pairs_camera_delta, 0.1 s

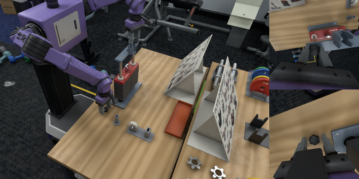R -166 110 1136, -5 72 69, 55 -56 62, 50. L -4 -263 1074, -5 72 69, -73 45 -52, 32. Base. Camera 1631, 5 -72 -69

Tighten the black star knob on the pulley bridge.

R: position x=+0 y=+0 z=+0 | L: position x=+1 y=-1 z=+0 rotation rx=-0.5 ry=+4.8 rz=+4.0 grip=-6 | base forward=+0 left=+0 turn_left=+0.0
